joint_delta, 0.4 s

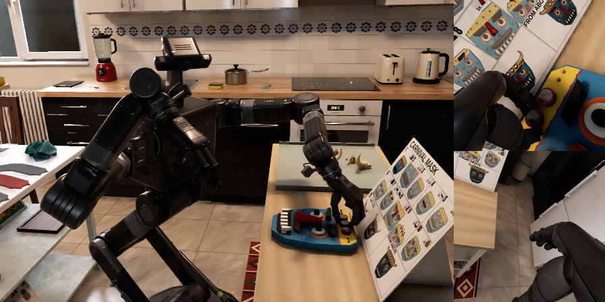R joints 89 67 -28 118 -96 115 -139, 379 -349 291, 0 0 -100, 100 0 0, 96, tips 15 -12 123, 21 106 124, 4 106 125, -13 107 122, -28 104 102. L joints 102 26 -103 90 61 -63 70, 595 63 41, 0 1 -100, -100 7 0, 21, tips 14 -27 124, 23 -64 125, 6 -63 125, -10 -43 56, -22 -42 51. Torso joints 221. Base. Camera 915 -985 651, -54 77 -34, 82 57 -3

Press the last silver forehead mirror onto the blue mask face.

R504498500497500503499500 L511500496501509499499485t502484496i499507498m500506498r500500500l501501501 T498 B500500500
